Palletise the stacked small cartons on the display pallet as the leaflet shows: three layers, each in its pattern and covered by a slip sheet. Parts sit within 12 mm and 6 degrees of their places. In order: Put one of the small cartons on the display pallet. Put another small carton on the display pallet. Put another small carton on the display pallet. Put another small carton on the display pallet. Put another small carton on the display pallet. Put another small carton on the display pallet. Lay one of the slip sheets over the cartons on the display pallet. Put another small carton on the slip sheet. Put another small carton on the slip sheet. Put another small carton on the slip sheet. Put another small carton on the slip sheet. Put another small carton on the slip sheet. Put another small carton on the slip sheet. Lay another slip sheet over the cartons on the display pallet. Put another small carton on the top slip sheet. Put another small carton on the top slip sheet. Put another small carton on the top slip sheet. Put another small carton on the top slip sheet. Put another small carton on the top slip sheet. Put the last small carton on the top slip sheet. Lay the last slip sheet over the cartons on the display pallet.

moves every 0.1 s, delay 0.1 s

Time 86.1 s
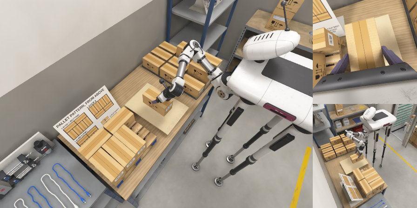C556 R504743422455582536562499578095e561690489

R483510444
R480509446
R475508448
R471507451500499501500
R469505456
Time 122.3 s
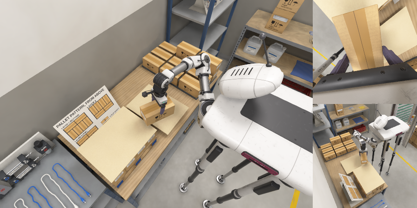C556 R500726390493600496448500585095e560690455

R465497452500486500500e431505478
R465498452500486501500e436505473
R465499452499486501500
R465499452500487500500
R465499452500490500500
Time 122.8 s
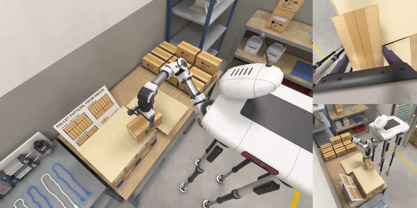C556 R483725368494600494429500571095e534691444

R464499452500492501500e455503459
R464500453499495501500e455511458
R465501453e460509455
R465501453500499501500
R465501453
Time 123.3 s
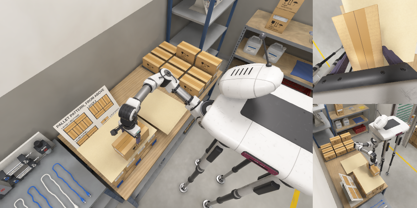C556 R463725340496600493421501561095e507692417

R467501456
R470501461
R476500469
R483500478
R490499489
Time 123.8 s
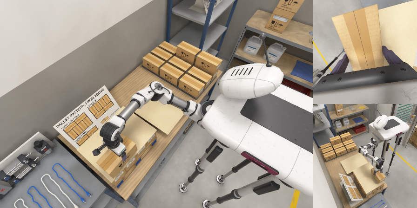C556 R450726321496600493420501560095e499692398

hold
hold
hold
R500507502
R500514504
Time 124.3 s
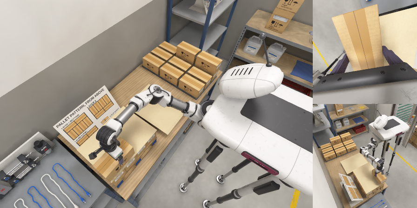C556 R447725318495600493421500561095e498693394

R500518504
R501516503
R501512501
R500508500500500500514
R500504500500500500505
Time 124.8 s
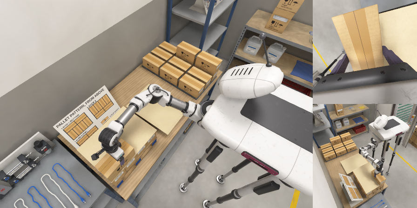C556 R447734319495600493420500561095e497696398

hold
hold
hold
R500500500
hold
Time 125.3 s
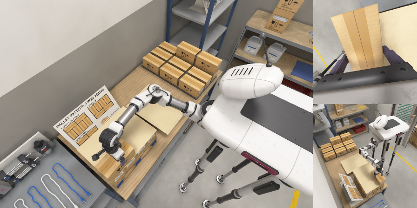C556 R447734319495600493420500561100e497696398

hold
R500491500
R500481500
R500475500
R501476501
R506481507
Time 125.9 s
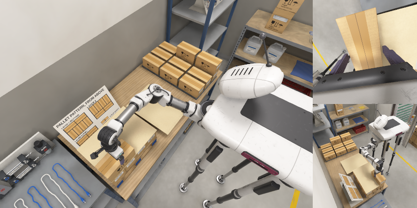C556 R447727319495600493421500561100e498692396

R513487517500500500510
R523494530500501501500
R530500540500503501500
R534503545500504501500
R535504546500506501500
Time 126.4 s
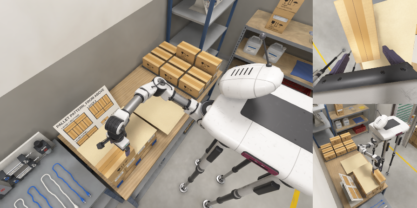C556 R456722330493600493422499562107e504690409

R535505547500507502500e531504551
R535505547499509502500
R535505547499510503500
R535504547499511503500
R535504547500511503500
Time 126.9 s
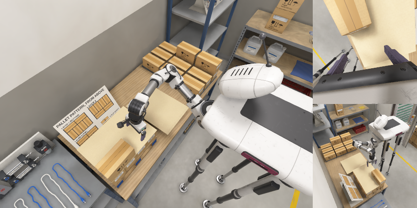C556 R476725357486599494432495574110e527692440

R534504547500512503500
R534505547500512503500e550515536
R535505547499511503500e552521534
R535504547499511504500
R535504547500511504500
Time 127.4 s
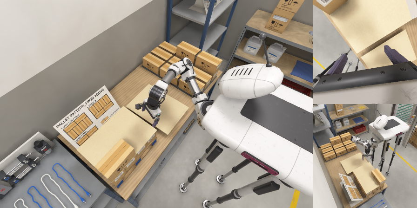C556 R494727381478598496449492586110e554700458

R535504548500511503500e569517519
R535505548499512503500e576515512
R535505548499512504500e582514504
R535504547500511504500e581517498
R535504547500511503500e575522492
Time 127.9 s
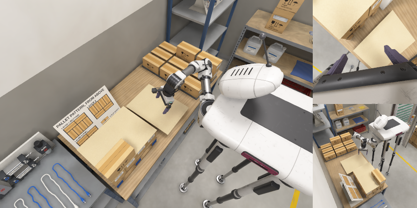C556 R512730405470595501469490594110e594709463

R535504548500511503500e575520483
R535505548500511504500e570525478
R535504547500512504500e566524473
R535505547499512504500e558522468
R535505548499512503500
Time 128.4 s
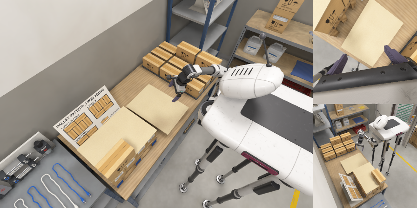C556 R531732429464593507489489599110e629722450

R535505548500511503500e544523468
R535505548500511504500e539516465
R535504547500512504500
R536505547500512504500
R535505548500511503500
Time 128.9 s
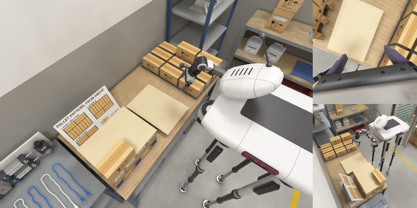C556 R547734452460591512508490599110e646731436

R535505548500511503500
R535505547500512504500
R535505547500512504500
R534505548500511504500
R534505548500511503500
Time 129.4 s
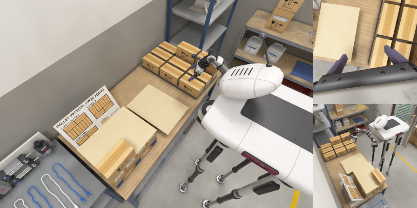C556 R568736478456587521531493595110e652742427

R535505548500512503500
R535504547500512504500
R534504548500512504500
R534505548500511503500
R534505548500511503500
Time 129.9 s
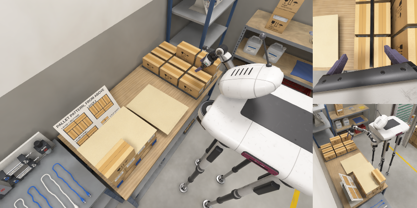C556 R587739503455584529550497587110e652744426

R534504548500510503500
R534504547500508503500
R533504547501506502500
R532504544501505501500
R528503540500504500500
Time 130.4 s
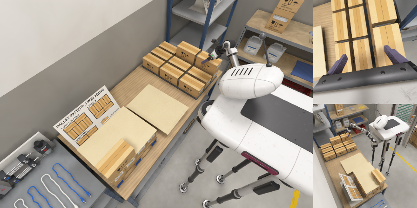C556 R604741525455582535561500579110e650741430

R521502532
R514501523
R506500513501500500500
R501499505
R499499501
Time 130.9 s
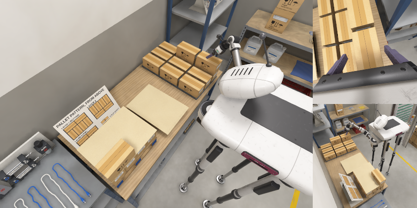C556 R614743539455582536564501577110e644735438

hold
R500502500
R502510499
R503518499
R502523499
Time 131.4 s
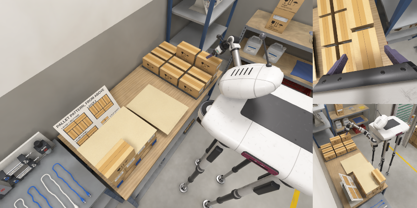C556 R615745539456582536564500577110e645738436

R500523500
R500520500
R500515500
R500508500
hold
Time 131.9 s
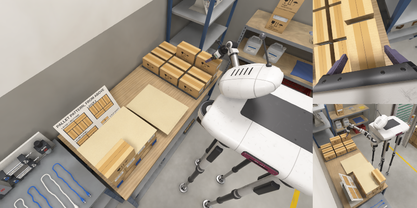C556 R615755539456582537564500577110e646743435

hold
R500500500500500500481
hold
hold
hold
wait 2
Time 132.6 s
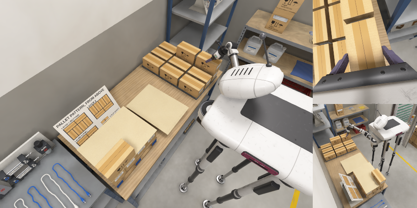C556 R615755539456582537564500577095e646743435

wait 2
R499491498500500500495
R496482494
R486480484
R475484473
R466487464
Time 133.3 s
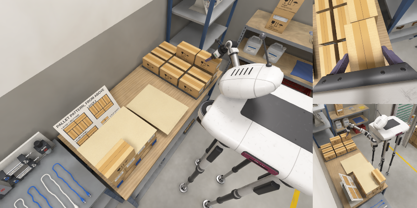C556 R609748533456582537564500577095e648742432

R462488459e509513485
R460490457
R459490457
R459491458
R458491458
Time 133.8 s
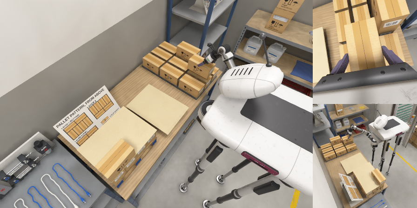C556 R589743511456582537564499577095e652747426

R458491458
R457491459500499501500
R456491459
R456492460
R456492461
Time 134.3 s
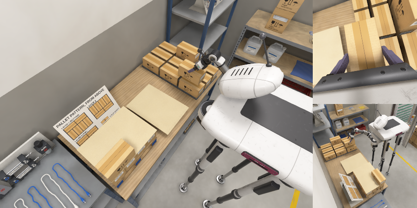C556 R569740492456582537564500577095e652746426

R455491461
R454491462
R454492463
R453492464
R453492464500499501500
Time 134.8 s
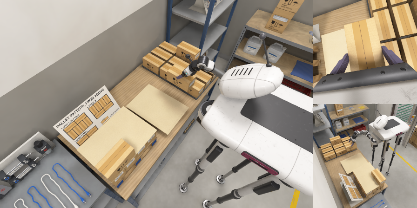C556 R546736473456582537564500577095e647738435

R452492465
R452492466500499500500
R452492467
R452492467
R451492467
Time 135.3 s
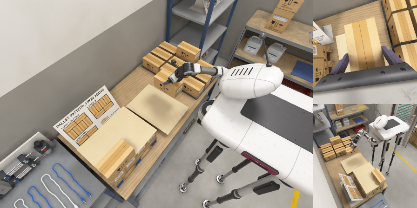C556 R518732453456582536563500578095e625717452

R450492468500499501500
R450493468
R451493468
R452493468
R452493467e436476502
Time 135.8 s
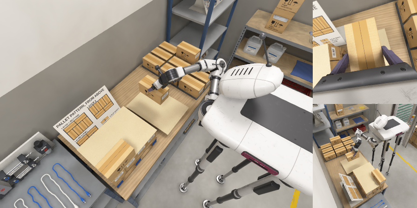C556 R492729437455582536563500578095e595699459

R452493466e430491503
R452494466e430494498
R453495465501499500500e435490490
R454494463e434497487
R456494461e436499483
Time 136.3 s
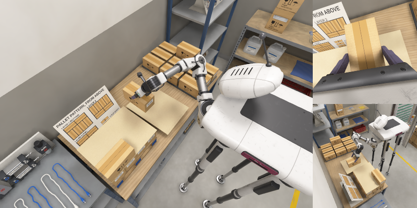C556 R470726421456582536562499578095e567695458

R457496460
R459496458
R462496456
R464497454500499501500e453495467
R465497453e450508467
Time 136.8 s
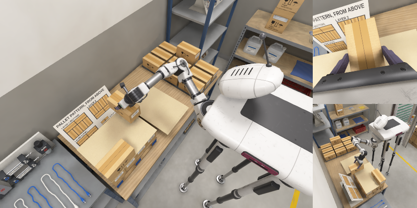C556 R446724397455582536562499579095e532690442

R466498451e451510464
R468499450
R470499450
R470498450
R470499450500499501500
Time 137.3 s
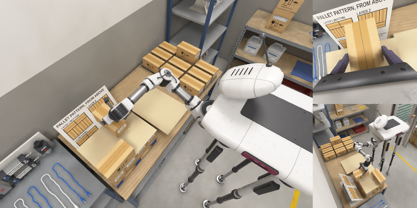C556 R431724374455582535562500579095e513692426

R470499449
R471498449
R471498450
R472499453
R475499458
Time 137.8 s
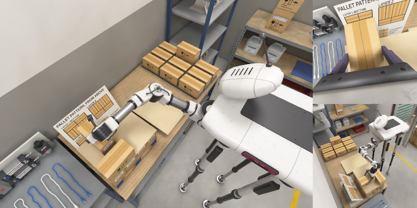C556 R414724345455582535561500579095e497694392

R480498467
R486498477
R492499489
R497499497
hold
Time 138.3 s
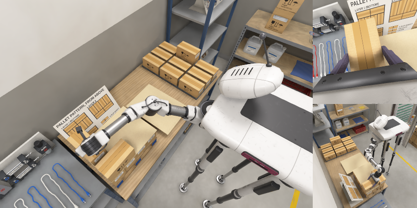C556 R407724334455582535561500579095e495696377

hold
R503506498
R506514495
R506519495501499500500
R504518496
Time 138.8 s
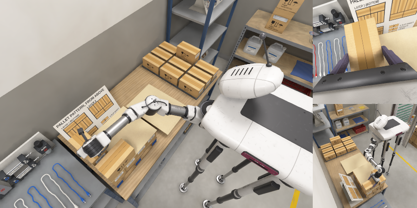C556 R409728333454582535560500580095e494697379

R502514498500500500500
R501510500500500500514
R500504501500500500505
R500501500
R501500499500500500500
